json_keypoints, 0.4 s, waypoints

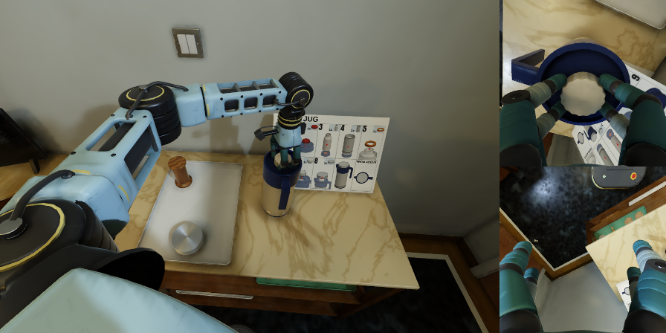R 365 -303 418, 0 0 -100, 0 100 0, 112, tips 19 -66 131, 19 66 131, -19 66 131, -19 -66 131. L 554 217 261, 0 0 -100, 65 76 0, 35, tips 19 26 131, 19 -26 131, -19 -26 131, -19 26 131. Base. Head 34 48. Camera 119 44 736, 55 38 -74, 56 -83 0
{"right": {"points": [365.5, -303.2, 538.5, 365.3, -368.9, 418.4, 365.4, -237.2, 418.6], "thumb": [18.6, -65.8, 131.2], "index": [18.6, 65.7, 131.2], "middle": [-18.6, 65.7, 131.2], "ring": [-18.6, -65.7, 131.2]}, "left": {"points": [554.4, 216.9, 380.6, 572.2, 238.0, 260.6, 536.1, 196.0, 260.6], "thumb": [18.9, 25.8, 131.2], "index": [18.6, -25.8, 131.3], "middle": [-18.6, -26.2, 131.4], "ring": [-18.6, 26.4, 131.3]}, "base": [0.0, 0.0, 0.000], "head": [0.594, 0.837]}

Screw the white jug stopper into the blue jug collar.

{"right": {"points": [365.3, -303.0, 538.6, 365.2, -368.8, 418.5, 365.2, -237.1, 418.6]}, "left": {"points": [554.4, 217.0, 377.4, 565.7, 230.6, 257.4, 542.5, 203.6, 257.4], "thumb": [18.9, 4.8, 124.2], "index": [18.6, 2.2, 120.3], "middle": [-18.6, 2.2, 120.2], "ring": [-18.6, -1.6, 120.3]}}
